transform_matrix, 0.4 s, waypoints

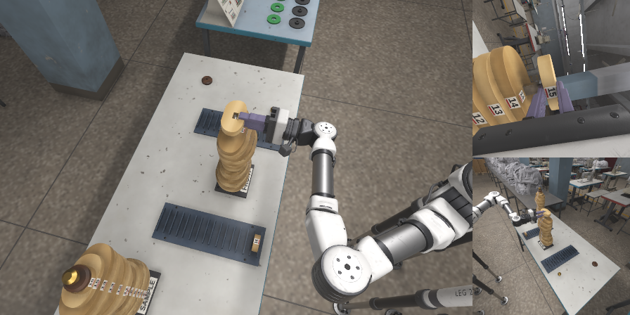R 793 -122 409, 100 0 0, 0 0 100, 20. Base. Camera 697 348 1057, 11 -47 -88, -97 -25 1
matrix: 0.005 0.001 1.000 0.793 1.000 0.003 -0.005 -0.122 -0.003 1.000 -0.001 0.409; gripper: 0.020
base: 0.000 0.000 0.000

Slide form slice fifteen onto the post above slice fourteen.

matrix: 0.005 0.000 1.000 0.794 1.000 0.003 -0.005 -0.123 -0.003 1.000 0.000 0.388; gripper: 0.000
